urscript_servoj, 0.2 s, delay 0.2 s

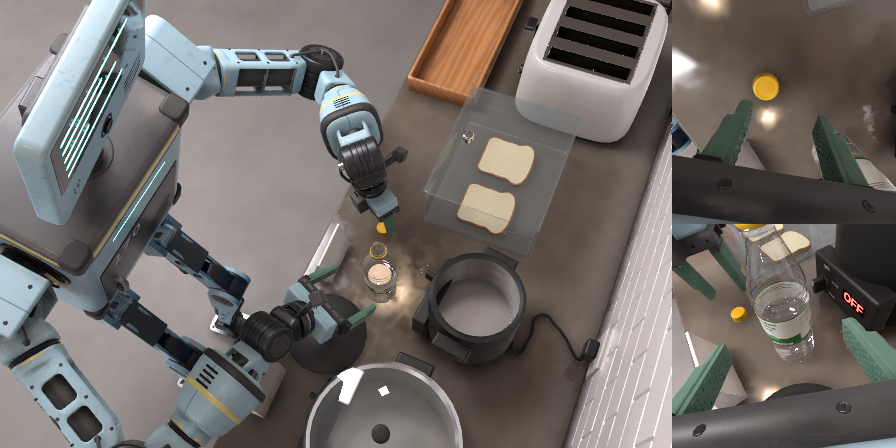R joints 87 30 -83 108 -130 31 21, 501 69 130, 36 80 -48, 91 -41 0, 101. L joints 67 45 -45 112 -122 102 105, 485 258 84, 17 -2 -99, 82 -56 15, 56. Torso joints 452. Camera 781 -331 1367, -26 37 -89, 90 42 -9
servoj([1.5152, 0.5165, -1.4547, 1.8765, -2.2678, 0.5415, 0.3670]) # right
rq_move(21) # right
servoj([1.1747, 0.7876, -0.7927, 1.9611, -2.1238, 1.7854, 1.8373]) # left
rq_move(126) # left
set_torso([0.452])

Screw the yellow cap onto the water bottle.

servoj([1.5175, 0.5179, -1.4521, 1.8807, -2.2692, 0.5458, 0.3686]) # right
servoj([1.2490, 0.7926, -0.9040, 1.8486, -2.0087, 1.7902, 2.0281]) # left
set_torso([0.451])
